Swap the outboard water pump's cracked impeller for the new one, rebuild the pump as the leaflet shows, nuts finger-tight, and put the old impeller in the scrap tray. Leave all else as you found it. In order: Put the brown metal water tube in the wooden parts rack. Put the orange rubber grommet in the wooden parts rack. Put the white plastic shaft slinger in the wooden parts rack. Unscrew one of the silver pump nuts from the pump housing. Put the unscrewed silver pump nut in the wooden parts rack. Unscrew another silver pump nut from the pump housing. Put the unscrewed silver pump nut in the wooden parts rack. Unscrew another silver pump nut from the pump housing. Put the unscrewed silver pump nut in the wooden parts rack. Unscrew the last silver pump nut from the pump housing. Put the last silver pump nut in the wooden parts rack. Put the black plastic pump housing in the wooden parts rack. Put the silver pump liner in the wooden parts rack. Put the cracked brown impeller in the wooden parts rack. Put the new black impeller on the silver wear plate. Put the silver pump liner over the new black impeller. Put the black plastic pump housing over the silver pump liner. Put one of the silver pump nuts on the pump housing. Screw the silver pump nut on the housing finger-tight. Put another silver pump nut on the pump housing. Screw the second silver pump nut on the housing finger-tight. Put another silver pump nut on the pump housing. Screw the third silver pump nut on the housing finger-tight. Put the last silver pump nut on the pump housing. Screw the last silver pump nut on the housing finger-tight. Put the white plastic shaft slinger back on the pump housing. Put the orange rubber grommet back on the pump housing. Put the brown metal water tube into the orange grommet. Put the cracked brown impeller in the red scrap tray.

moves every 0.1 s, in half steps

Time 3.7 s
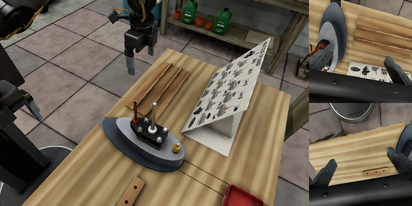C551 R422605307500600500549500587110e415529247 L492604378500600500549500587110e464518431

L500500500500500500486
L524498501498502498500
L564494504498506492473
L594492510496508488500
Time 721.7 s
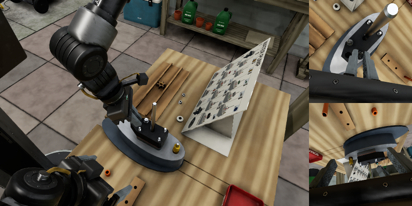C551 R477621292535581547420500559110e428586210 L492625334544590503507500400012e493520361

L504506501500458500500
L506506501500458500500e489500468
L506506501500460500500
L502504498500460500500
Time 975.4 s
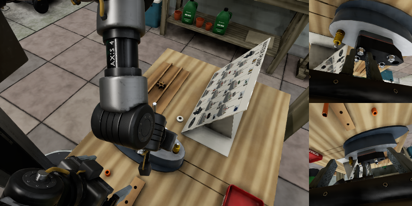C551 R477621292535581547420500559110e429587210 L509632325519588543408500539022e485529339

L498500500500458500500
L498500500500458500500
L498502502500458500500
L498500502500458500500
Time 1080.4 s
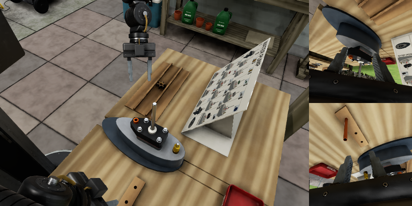C551 R477630279529590531429499570034e434552203 L491624377506578437600500510054e452549469

R491544450501492496500
R494540463
R495532469
R497520481
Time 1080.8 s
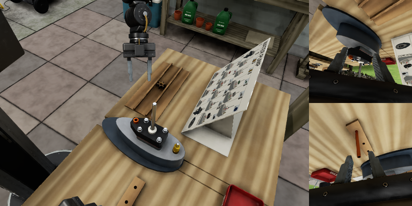C551 R475638271530590532426500567034e426557196 L491624377506578437600500510054e452549469

hold
hold
hold
R505510507500500500497
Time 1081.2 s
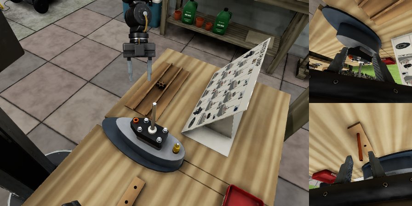C551 R475639270530590532426500568034e426558196 L491624377506578437600500510054e452549469

R508522511500500500493
R512532512
R512532512500500500492
R510532512e512518516
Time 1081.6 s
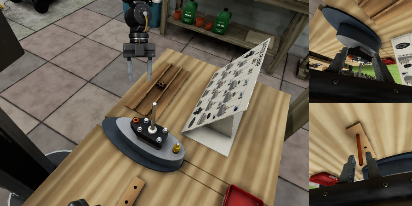C551 R477644272530590532426500567024e427562199 L491624377506578437600500510054e452549469

R511526510
R507516507
hold
hold
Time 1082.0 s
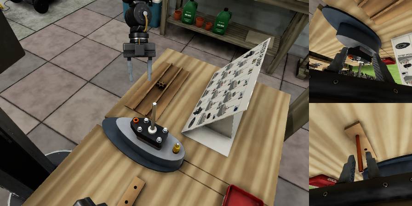C551 R479648274530590532426500568024e429564201 L491624377506578437599500510054e452549469

hold
R500500498500500500492
hold
hold
hold
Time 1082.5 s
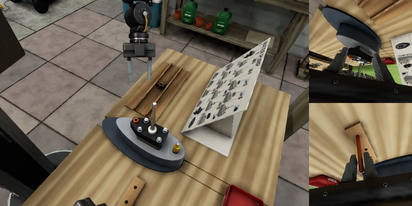C551 R479648274530590532426500568016e429564201 L491624377506578437600500510054e452549469

R500498500500500500484
hold
hold
R500500500
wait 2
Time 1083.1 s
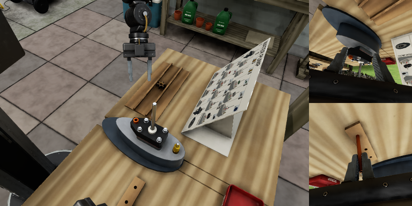C551 R479648274530590532426500567008e429564201 L491624377506578437600500510054e452549469

R500482500
R500464502
R501442504
R499434508
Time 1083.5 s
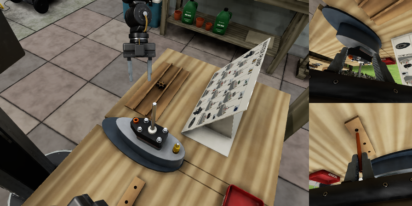C551 R479640274530590532426501568008e430560200 L491624377506578437600500510054e452549469

R502426516
R502428529e524446516
R505434545
R507442558
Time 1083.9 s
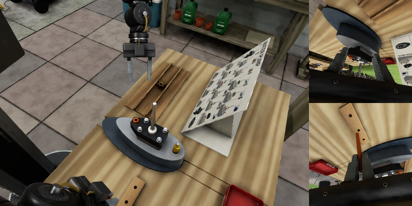C551 R480626281530590532426500568008e434550203 L491624377506578437600500510054e452549469

R512448569
R515452571
R515458575
R511464576
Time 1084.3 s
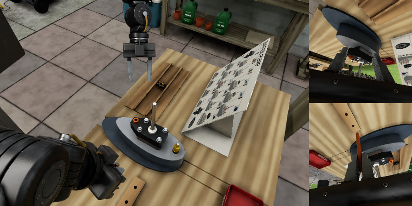C551 R483616296530590532426500567008e443544214 L491624377506578437600500510054e452549469

R507470576
R505474576
R504476578
R506476580
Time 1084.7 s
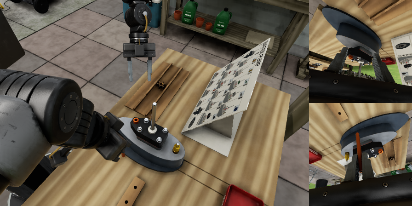C551 R484611311529590532426500567008e450540229 L491624377506578437600500510054e452549469

R506480580
R508484578e521476576
R512488579
R516490579
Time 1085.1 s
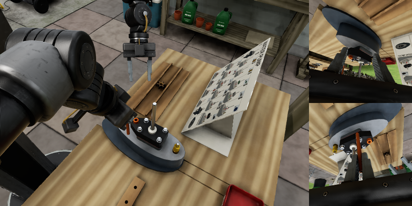C551 R486608327529590532426500567008e455536244 L491624377506578437600500510054e452549469

R516498577
R517506571
R516514555
R512516538
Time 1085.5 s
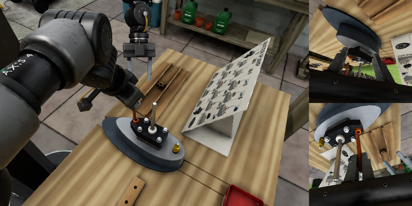C551 R490610341529590532426500567008e457537259 L491624377506578437600500510054e452549469

R505510517
R501504504
hold
hold
